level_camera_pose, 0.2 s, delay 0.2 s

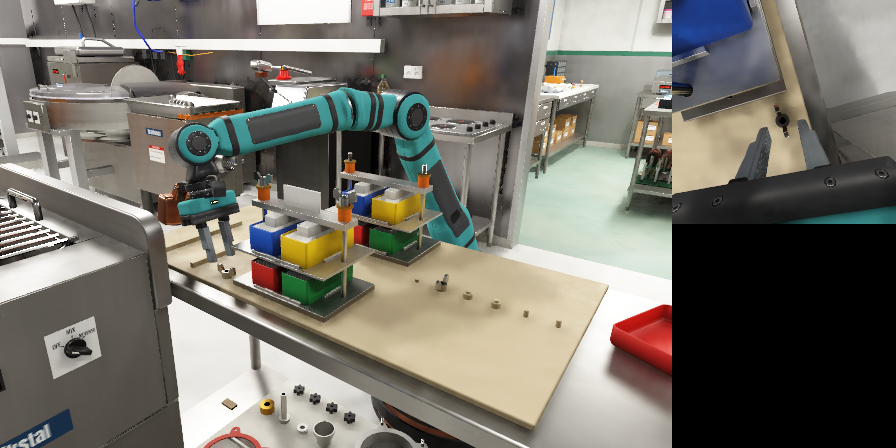R -234 403 919, 22 96 -19, -66 0 -75, 34. Base. Camera 465, 0 34 94, 100 -1 0
R442601480522596481434500425034 B500500500

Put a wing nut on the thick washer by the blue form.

R444609478
